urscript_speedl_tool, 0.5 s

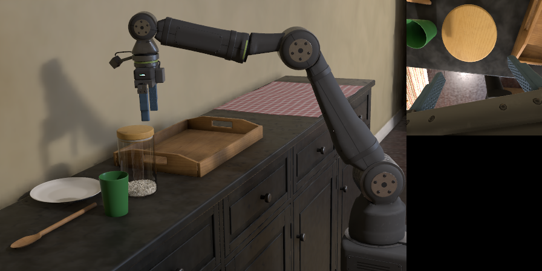R -158 375 1650, 1 100 0, 10 0 99, 110. Camera 604, -1 26 97, 100 4 0

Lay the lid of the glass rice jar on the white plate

speedl(in_tool([0.057, 0.024, 0.005, 0.00, 0.02, -0.08]), a=5)
rq_move(0)
